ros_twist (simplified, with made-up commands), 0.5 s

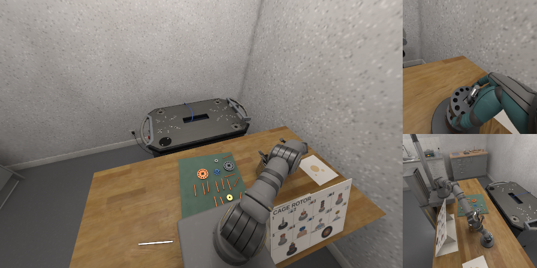R 398 -555 107, 38 12 -92, 30 -95 0, 42, tips 12 3 105, 12 78 106, 5 38 53. Base. Camera 17 133 817, 67 -21 -71, -30 -95 0

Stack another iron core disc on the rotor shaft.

twist: {linear: {x: 0.000, y: 0.000, z: -0.036}, angular: {x: -0.02, y: 0.00, z: 0.00}}
gripper: {position: 0.027}
thumb: {thumb_x: 0.000, thumb_y: 0.000, thumb_z: 0.000}
index: {index_x: 0.000, index_y: 0.000, index_z: 0.000}
middle: {middle_x: 0.000, middle_y: 0.000, middle_z: 0.000}
cmd_vel: {linear: {x: 0.000, y: 0.000}, angular: {z: 0.000}}
